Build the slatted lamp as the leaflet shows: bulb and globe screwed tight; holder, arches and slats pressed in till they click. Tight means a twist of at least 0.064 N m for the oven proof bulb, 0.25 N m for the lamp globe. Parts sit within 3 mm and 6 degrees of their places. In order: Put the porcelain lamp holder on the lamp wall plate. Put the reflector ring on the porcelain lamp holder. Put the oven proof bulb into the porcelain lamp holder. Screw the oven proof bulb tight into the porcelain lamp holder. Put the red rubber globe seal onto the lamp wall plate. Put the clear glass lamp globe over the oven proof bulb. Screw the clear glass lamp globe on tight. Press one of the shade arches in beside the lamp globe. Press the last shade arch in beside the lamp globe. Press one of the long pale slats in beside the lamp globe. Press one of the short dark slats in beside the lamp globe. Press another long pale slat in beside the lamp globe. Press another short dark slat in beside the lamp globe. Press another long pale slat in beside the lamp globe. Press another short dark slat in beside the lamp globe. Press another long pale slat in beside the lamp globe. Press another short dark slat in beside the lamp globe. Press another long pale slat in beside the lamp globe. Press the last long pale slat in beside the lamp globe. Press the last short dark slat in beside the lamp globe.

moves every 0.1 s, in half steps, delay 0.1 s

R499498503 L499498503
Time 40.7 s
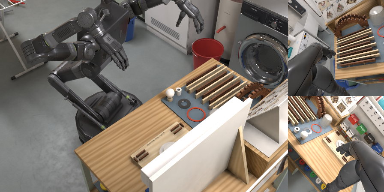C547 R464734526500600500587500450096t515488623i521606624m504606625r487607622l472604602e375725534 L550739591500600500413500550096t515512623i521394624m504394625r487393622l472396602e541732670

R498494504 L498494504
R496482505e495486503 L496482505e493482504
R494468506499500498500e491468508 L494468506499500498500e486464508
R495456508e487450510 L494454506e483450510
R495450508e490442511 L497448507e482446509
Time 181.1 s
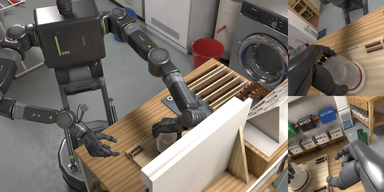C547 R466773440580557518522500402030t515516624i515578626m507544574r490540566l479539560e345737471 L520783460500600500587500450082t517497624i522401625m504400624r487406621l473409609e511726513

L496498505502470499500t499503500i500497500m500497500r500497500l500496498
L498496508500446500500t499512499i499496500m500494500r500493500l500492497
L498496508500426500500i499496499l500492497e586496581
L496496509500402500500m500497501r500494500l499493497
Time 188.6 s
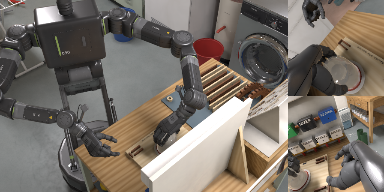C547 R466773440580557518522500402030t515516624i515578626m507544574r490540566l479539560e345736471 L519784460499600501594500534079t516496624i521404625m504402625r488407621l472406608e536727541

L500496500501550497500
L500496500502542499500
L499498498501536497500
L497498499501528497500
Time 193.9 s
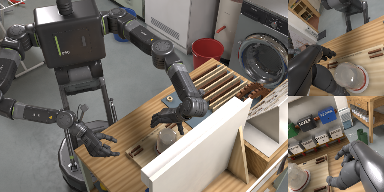C547 R466773440580557518522500402030t515516624i515578626m507544574r490540566l479539560e345736471 L520768460501600500586499449096t515512623i521397625m504394625r487394621l473398603e515718516

hold
L497498502i500498499r500502501
Li501498499r500522501l500506503
Li502497499m501500500r501553485l502533504
Lt500501500m502499500r502559459l506559485
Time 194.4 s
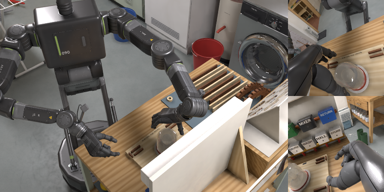C547 R466773440580557518522500402030t515516624i515578626m507544574r490540566l479539560e345736471 L520769460501600500586500449096t515512623i522399626m504394625r487409623l473403606e515718516

Lr502538447l506552459
Li501497499r501513466l502525455
Lr501502488l502503472
Lr501500498l500499490
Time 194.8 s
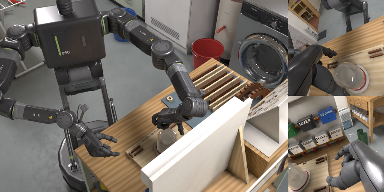C547 R466773440580557518522500402030t515516624i515578626m507544574r490540566l479539560e345736471 L520769460501600500586500449096t515512623i523396625m506394626r489460571l478462565e515718516

L501498506500498500500t500493502i500503501m500503500r501499495l500500497
L516498519500484500500t500487502i500508501m500508500
L536498532500466500500t500485501i500511500m500511500r500500497l501500499
L558494550500448500500t500489500m500511500
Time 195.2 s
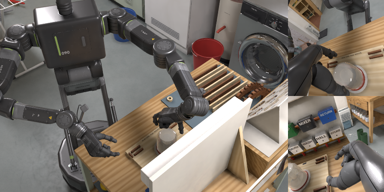C547 R466773440580557518522500402030t515516624i515578626m507544574r490540566l479539560e345736471 L522769462501600500589500455087t516503625i523403627m506399626r490460566l478461560e517718517

L571492556500438500500t499492499i500504498m500512500
L577492559498432501500t499490500i500506499m500512500e578494603
L578494556498432501500t500487500i500512500m500512500
L578492553500432500500t500488500i500512500m500512500
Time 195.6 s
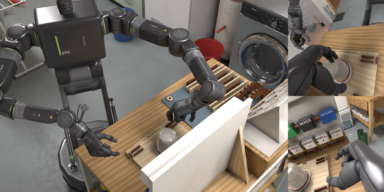C547 R466773440580557518522500402030t515516624i515578626m507544574r490540566l479539560e345736471 L536768472501600500600499495062t515490625i523412625m506415626r490460566l479461559e533718536

L577492552500432500500t500491500i500512500m500512500
L577492552500432500500t500491500i500512500m500512500
L577492554500432500500t500491500i500512500
L575492555500432500500t500497500i500505500m500506500
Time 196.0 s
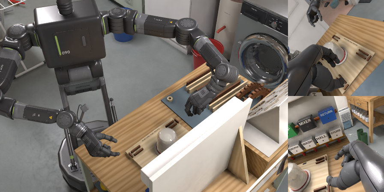C547 R466773440580557518522500402030t515516624i515578626m507544574r490540566l479539560e345736471 L552767482500600501591499541033t515477625i523428625m506430626r490460566l479461559e542718555

L575492555499432498500t500496500i500505500
L577494554499432498500t501493498i500504499m500505498r500500499
L581496554499432498500t500498500i500502500m500501500r500500501
L584496555500432500500
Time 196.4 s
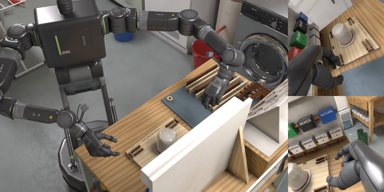C547 R466773440580557518522500402030t515516624i515578626m507544574r490540566l479539560e345736471 L568766492500600501563499577020t515470624i523435625m506436625r490460566l479461559e546718572

L582496556500432500500
L579492555499432498500
L579490558499432498500
L580490557499432498500r500500499
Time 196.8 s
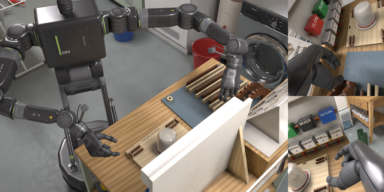C547 R466773440580557518522500402030t515516624i515578626m507544574r490540566l479539560e345736471 L584766503500600501522499598023t515472625i523434625m506435626r490460567l479461559e546718586

L580494557500432500500
L579494555500432500500
L577494554499432498500
L577490554501434497500
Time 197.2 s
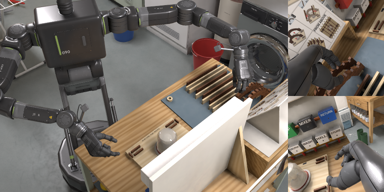C547 R466773440580557518522500402030t515516624i515578626m507544574r490540566l479539560e345736471 L601765514499600500476500597023t515472625i523434625m506435626r490460566l479461559e545718594

L574492554501436497500
L552508541500452500500
L531526528500468500500
L511524514502486499500
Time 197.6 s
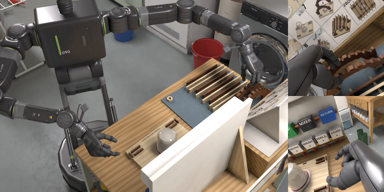C547 R466773440580557518522500402030t515516624i515578626m507544574r490540566l479539560e345736471 L614766523499600500442499581023t515472625i523434625m506435626r490460566l479461559e545719597

hold
L497498499
hold
hold
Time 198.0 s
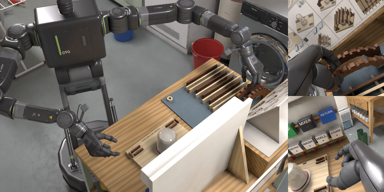C547 R466773440580557518522500402030t515516624i515578626m507544574r490540566l479539560e345736471 L615768524499600500438499579023t515472625i523434625m506435626r490460566l479461559e544719598

L498508501
L498518501500498500500
L498524501
L497520499
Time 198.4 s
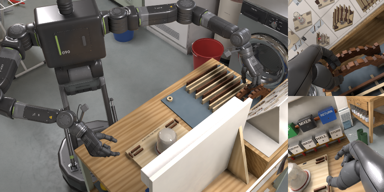C547 R466773440580557518522500402030t515516624i515578626m507544574r490540566l479539560e345736471 L615771524499600501438499578023t515472625i523434625m506435626r490460566l479461559e545719597

L497520499
L497518499
L497512502
hold
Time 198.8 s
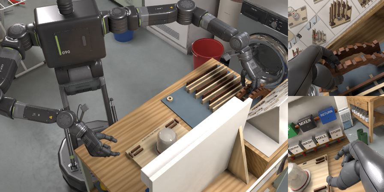C547 R466773440580557518522500402030t515516624i515578626m507544574r490540566l479539560e345736471 L615775524499600501438499578023t515472625i523434625m506435626r490460566l479461559e545719597

L497498502
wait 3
L497496499
L499496498
hold
L497496499
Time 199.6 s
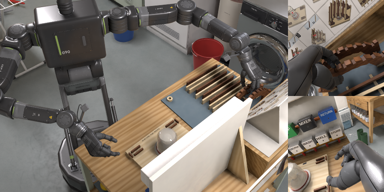C547 R466773440580557518522500402030t515516624i515578626m507544574r490540566l479539560e345736471 L615776524499600501438499578023t515472625i523434625m506435626r490460566l479461559e545719596

hold
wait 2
Lt500494500i500505500m500506500
hold
Lt500494500i500505500m500506500
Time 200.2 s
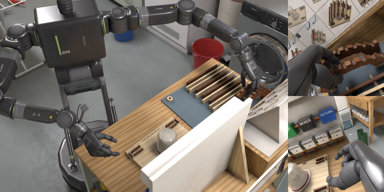C547 R466773440580557518522500402030t515516624i515578626m507544574r490540566l479539560e345736471 L615776523499600501438499578017t515469625i523437626m506438626r490460566l479461559e545719596

Lt500494500i500505500m500506500
Lt500494500i500505500m500506500
Lt500499499i500506500m500501499
L497484502t501493498i500502499m500504498
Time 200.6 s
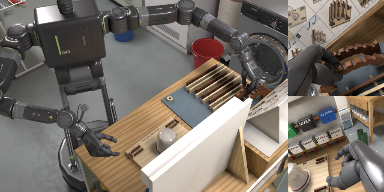C547 R466773440580557518522500402030t515516624i515578626m507544574r490540566l479539560e345736471 L615776523499600500438499578009t515466626i524442626m506442627r490460566l479461559e545719596

L497458502t501486496i499504498m500506497r500499498l500500498
L479438496t502479493i498506497m499509496r500500497
L445438491t502479493i498508497m499510496r500500497l501500497
L409456484t502481493i499509497r500500497
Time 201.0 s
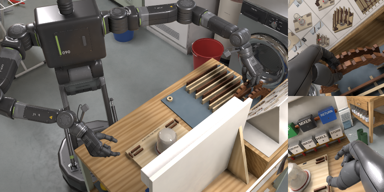C547 R466773440580557518522500402030t515516624i515578626m507544574r490540566l479539560e345736471 L613768523499600500438499578007t515464625i523442626m506442626r490460564l479461558e544719597

L389472478499498498500r500500497l501499497
L382486475m499510495r500500497
L381494473500498500500
L383496472r500500497l500500498
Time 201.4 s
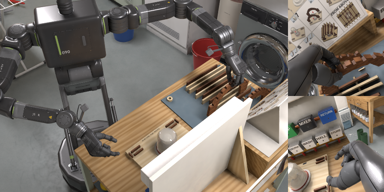C547 R466773440580557518522500402030t515516624i515578626m507544574r490540566l479539560e345736471 L592764518501600500437500578007t515464625i524442626m506442626r491460560l479460554e542718607

L385496471
L384496466500498500500
L387496463t501481493r499499498l500499499
L388496457
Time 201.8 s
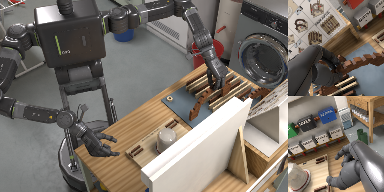C547 R466773440580557518522500402030t515516624i515578626m507544574r490540566l479539560e345736471 L570763512501600500436501577007t515464625i524442626m506443626r491460558l479460552e541717610

L393496457503498501500
L393496454r500498499l500499499
L398494449
L399496444
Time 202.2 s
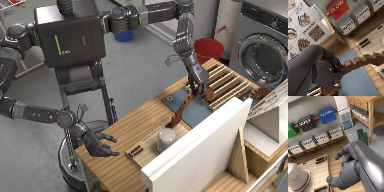C547 R466773440580557518522500402030t515516624i515578626m507544574r490540566l479539560e345736471 L550763504501600501435500576007t515464625i524442626m506443626r490458556l478459551e543718602

L398494435500498500500e517504404
L399494432e512498391
L400490429e503494384
L402492433502500499500
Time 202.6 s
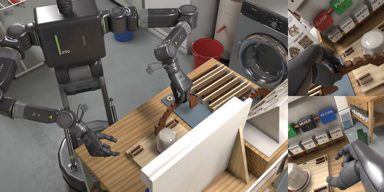C547 R466773440580557518522500402030t515516624i515578626m507544574r490540566l479539560e345736471 L530763491501600501434500575007t515464625i524442626m506443626r490457556l478458551e546719584

L404492434502498499500
L411498437
L415500436
L436504452499500498500
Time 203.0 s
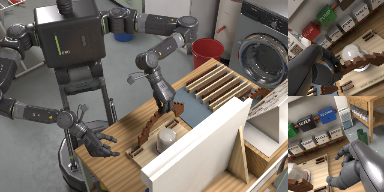C547 R466773440580557518522500402030t515516624i515578626m507544574r490540566l479539560e345736471 L512762478502600502434499575007t515464625i524442626m506443626r490457556l478458551e544719561

L463512478i497510496
L487518498e497502490
L496516505
L498508504
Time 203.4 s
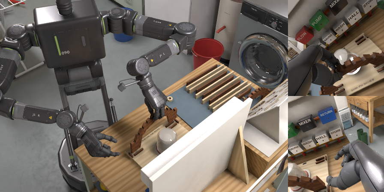C547 R466773440580557518522500402030t515516624i515578626m507544574r490540566l479539560e345736471 L506765473502600502433500575007t515464625i523442625m506443626r490457556l478458551e541720550

hold
hold
hold
hold
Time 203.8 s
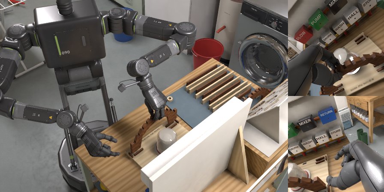C547 R466773440580557518522500402030t515516624i515578626m507544574r490540566l479539560e345736471 L506766473502600502434500575007t515464625i523442625m506443626r490457556l478458551e541720550

hold
hold
L499496503
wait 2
L497498502
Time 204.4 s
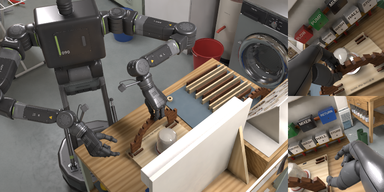C547 R466773440580557518522500402030t515516624i515578626m507544574r490540566l479539560e345736471 L506766473502600502434500575007t515464625i523442625m506443626r490457556l478458551e541720551

hold
hold
L497504502501504497500
L497510502502506496500
L497510502502506496500
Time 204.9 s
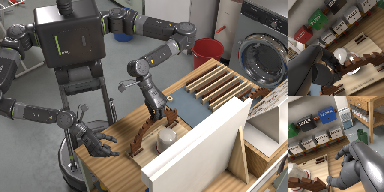C547 R466773440580557518522500402030t515516624i515578626m507544574r490540566l479539560e345736471 L506767473503600502435501576007t515464625i523442625m506443626r490457556l478458551e541720551

hold
L497498502
Lt500482493m500509496
hold
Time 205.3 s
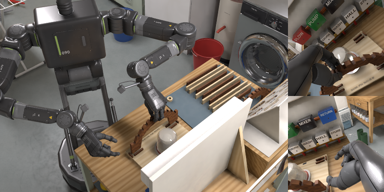C547 R466773440580557518522500402030t515516624i515578626m507544574r490540566l479539560e345736471 L506768473504600503436500577007t515464625i523442625m506443626r490457556l478458551e541721550

L498498501
L498502501
L497506499
L496506500
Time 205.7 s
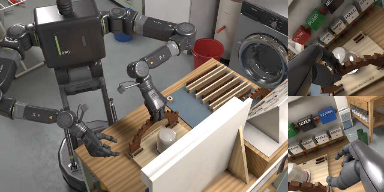C547 R466773440580557518522500402030t515516624i515578626m507544574r490540566l479539560e345736471 L506769473504600503436501577007t514464625i523443625m506443626r490457556l478458551e541721551

L495504499
L495502499
L495502499
hold
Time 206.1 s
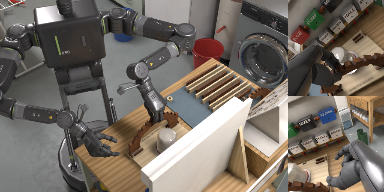C547 R466773440580557518522500402030t515516624i515578626m507544574r490540566l479539560e345736471 L505770473504600503436501577007t514464625i523443625m506443626r490457556l478458551e540721550

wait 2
L498492504501500497500
L496486505501498497500
L496484505501494495500
L498486504501492495500t502481494i499508497
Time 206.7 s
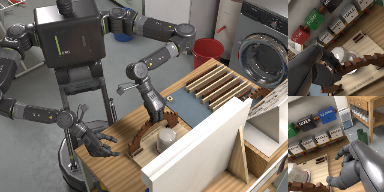C547 R466773440580557518522500402030t515516624i515578626m507544574r490540566l479539560e345736471 L505769473505600503436501577007t514464625i523443625m506443626r490457556l478458551e540721549

hold
hold
hold
L500500500
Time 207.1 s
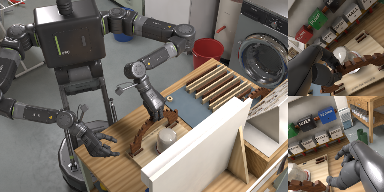C547 R466773440580557518522500402030t515516624i515578626m507544574r490540566l479539560e345736471 L505768473508600504433502574007t514464625i523443625m506443626r490457556l478458551e539721548

L500504500501500502500
L500506500
L498504501
L496502500498500501500
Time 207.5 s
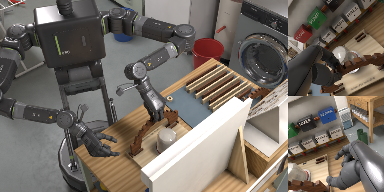C547 R466773440580557518522500402030t515516624i515578626m507544574r490540566l479539560e345736471 L506769473507600505433501574007t514464625i523443625m506443626r490457556l478458551e539721548

L494500501
hold
hold
hold
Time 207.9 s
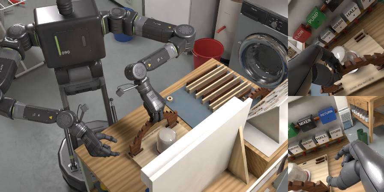C547 R466773440580557518522500402030t515516624i515578626m507544574r490540566l479539560e345736471 L505770473506600504433501574007t514464625i523443625m506443626r490457556l478458551e540722548

L498500501
L498504501499500503500
L499506503
L501504502
L501502502498500501500
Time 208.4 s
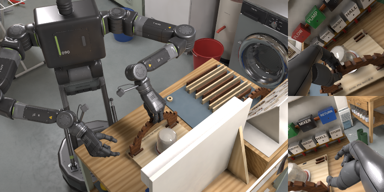C547 R466773440580557518522500402030t515516624i515578626m507544574r490540566l479539560e345736471 L505771473505600504433500574007t514464625i523443625m506443626r490457556l478458551e540722548

L499502503
L498504504498500501500
L498506504
L499508503
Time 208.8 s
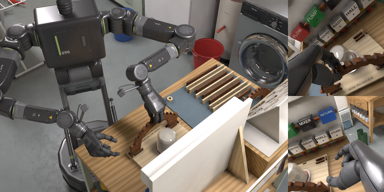C547 R466773440580557518522500402030t515516624i515578626m507544574r490540566l479539560e345736471 L506772473504600503433500574007t514464625i523443625m506443626r490457556l478458551e540723549

L498508501
L498510501
L498512501
L498512501
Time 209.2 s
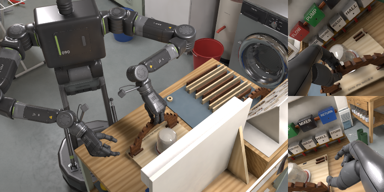C547 R466773440580557518522500402030t515516624i515578626m507544574r490540566l479539560e345736471 L506773474504600503433501574007t514465625i523443625m506443626r490457556l478458551e540723550

L497496499t503481493
hold
hold
hold
